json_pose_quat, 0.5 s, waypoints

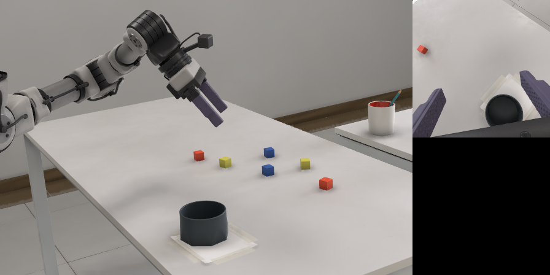R 674 -249 270, 50 -34 -80, -56 -83 0, 96. Camera 55 -1408 638, 43 85 -30, 88 -47 -7
{"arm": {"position": [0.674, -0.249, 0.270], "rotation": [0.095, 0.907, -0.277, 0.303], "gripper": 0.096}}

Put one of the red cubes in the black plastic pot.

{"arm": {"position": [0.786, -0.230, 0.220], "rotation": [0.030, 0.941, -0.100, 0.322], "gripper": 0.089}}
